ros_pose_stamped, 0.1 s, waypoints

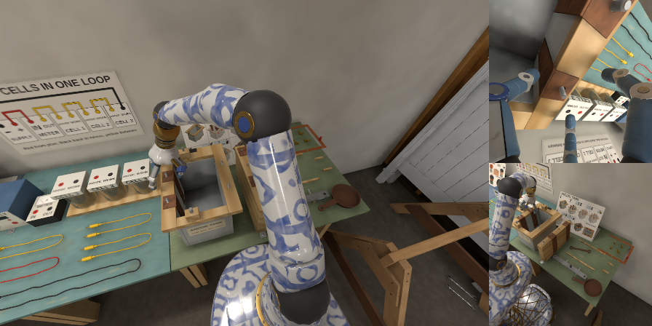R 523 279 219, 1 33 -94, 1 94 33, 98, tips 0 -57 147, 50 28 146, -50 28 146. Base. Camera 16 128 773, 64 -19 -74, -29 -96 0
pose: {position: {x: 0.5226, y: 0.2785, z: 0.2192}, orientation: {x: 0.004, y: 0.986, z: 0.168, w: 0.005}}
gripper: {position: 0.0981}
thumb: {thumb_x: 0.0000, thumb_y: -0.0569, thumb_z: 0.1465}
index: {index_x: 0.0496, index_y: 0.0284, index_z: 0.1464}
middle: {middle_x: -0.0496, middle_y: 0.0284, middle_z: 0.1463}
base: {forward: 0.0000, left: 0.0000, turn_left: 0.000}

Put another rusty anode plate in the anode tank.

pose: {position: {x: 0.5186, y: 0.2675, z: 0.2571}, orientation: {x: 0.004, y: 0.986, z: 0.168, w: 0.005}}
gripper: {position: 0.0892}
thumb: {thumb_x: 0.0000, thumb_y: -0.0551, thumb_z: 0.1465}
index: {index_x: 0.0472, index_y: 0.0271, index_z: 0.1463}
middle: {middle_x: -0.0481, middle_y: 0.0271, middle_z: 0.1462}
base: {forward: 0.0004, left: 0.0001, turn_left: 0.001}
